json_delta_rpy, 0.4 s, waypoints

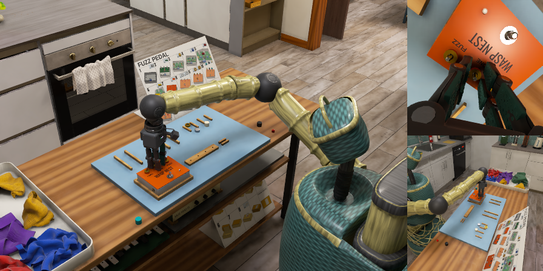R 638 249 84, 0 0 -100, -41 91 0, 22. Base. Camera -418 999 1080, 60 -56 -57, -68 -73 0

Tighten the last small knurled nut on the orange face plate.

{"arm": {"position": {"x": 0.1, "y": 0.1, "z": -0.4}, "rotation": {"roll": 0.0, "pitch": 0.0, "yaw": 43.2}, "grip": 0.08}, "base": {"forward": 0.0, "left": 0.1, "turn_left": 0.0}}
